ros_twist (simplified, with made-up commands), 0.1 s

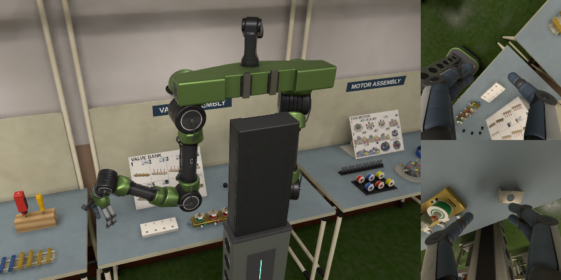R 289 -227 907, -17 8 -98, -40 -92 -1, 62, tips 0 -40 146, 12 38 147, -12 38 147. L 122 582 1137, 0 0 -100, 82 57 0, 60, tips 0 39 145, 12 -38 146, -12 -38 147. Base. Camera -1059 483 2111, 84 -26 -48, -30 -95 0

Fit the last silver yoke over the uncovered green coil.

right_twist: {linear: {x: -0.022, y: -0.058, z: -0.108}, angular: {x: 0.14, y: 0.00, z: -0.22}}
right_gripper: {position: 0.061}
right_thumb: {thumb_x: 0.000, thumb_y: 0.000, thumb_z: 0.000}
right_index: {index_x: 0.000, index_y: 0.000, index_z: 0.000}
right_middle: {middle_x: 0.000, middle_y: 0.000, middle_z: 0.000}
left_twist: {linear: {x: 0.000, y: 0.000, z: 0.000}, angular: {x: 0.00, y: 0.00, z: 0.00}}
left_gripper: {position: 0.060}
left_thumb: {thumb_x: 0.000, thumb_y: 0.000, thumb_z: 0.000}
left_index: {index_x: 0.000, index_y: 0.000, index_z: 0.000}
left_middle: {middle_x: 0.000, middle_y: 0.000, middle_z: 0.000}
cmd_vel: {linear: {x: 0.000, y: 0.000}, angular: {z: 0.00}}
